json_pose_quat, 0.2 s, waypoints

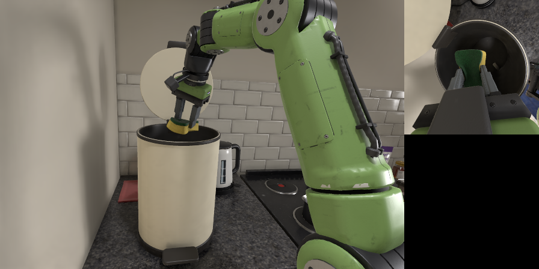R 462 -230 381, 34 -19 -92, -93 -22 -30, 39. Camera 66 270 494, 54 -81 -24, -82 -56 6
{"arm": {"position": [0.462, -0.230, 0.381], "rotation": [0.038, -0.755, 0.625, -0.196], "gripper": 0.039}}

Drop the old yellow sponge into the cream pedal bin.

{"arm": {"position": [0.470, -0.217, 0.345], "rotation": [0.047, -0.756, 0.623, -0.194], "gripper": 0.038}}
